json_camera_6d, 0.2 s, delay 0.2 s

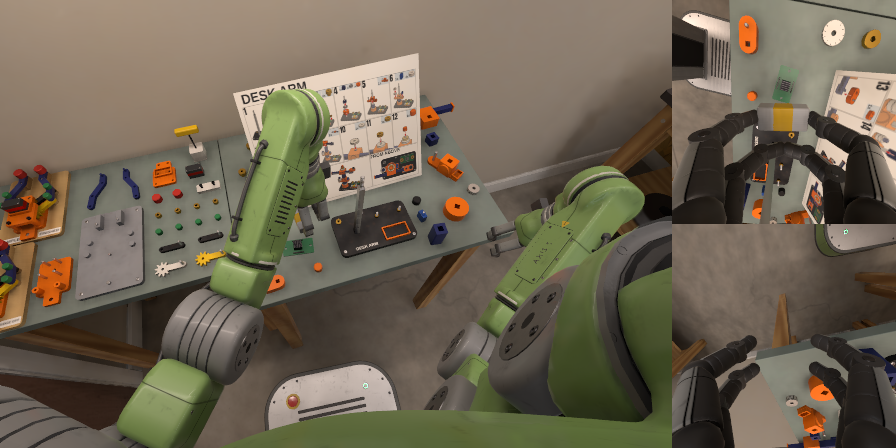R 392 45 723, -1 33 94, -100 5 -3, 60, tips 18 -38 146, 18 38 146, -18 38 146, -18 -38 146. L -57 -23 677, 0 49 87, -40 -80 45, 49, tips 18 31 146, 18 -34 147, -18 -4 139, -18 6 139. Base. Camera 717, 0 -49 -87
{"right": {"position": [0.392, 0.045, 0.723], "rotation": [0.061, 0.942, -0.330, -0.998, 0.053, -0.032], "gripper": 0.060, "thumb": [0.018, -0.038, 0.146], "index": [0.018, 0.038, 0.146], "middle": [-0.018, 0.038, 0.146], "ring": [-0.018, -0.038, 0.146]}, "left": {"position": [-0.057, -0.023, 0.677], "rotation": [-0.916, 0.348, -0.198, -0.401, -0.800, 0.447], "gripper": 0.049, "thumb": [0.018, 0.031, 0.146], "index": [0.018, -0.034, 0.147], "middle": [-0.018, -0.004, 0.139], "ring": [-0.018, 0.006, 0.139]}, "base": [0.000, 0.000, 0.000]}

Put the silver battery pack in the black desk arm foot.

{"right": {"position": [0.392, 0.045, 0.723], "rotation": [0.061, 0.942, -0.330, -0.998, 0.053, -0.032], "gripper": 0.060, "thumb": [0.018, -0.038, 0.146], "index": [0.018, 0.038, 0.146], "middle": [-0.018, 0.038, 0.146], "ring": [-0.018, -0.038, 0.146]}, "left": {"position": [-0.037, 0.007, 0.661], "rotation": [-0.774, 0.550, -0.314, -0.633, -0.675, 0.378], "gripper": 0.034, "thumb": [0.018, -0.007, 0.130], "index": [0.018, 0.019, 0.121], "middle": [-0.018, 0.016, 0.127], "ring": [-0.018, -0.014, 0.127]}, "base": [0.000, 0.000, 0.000]}
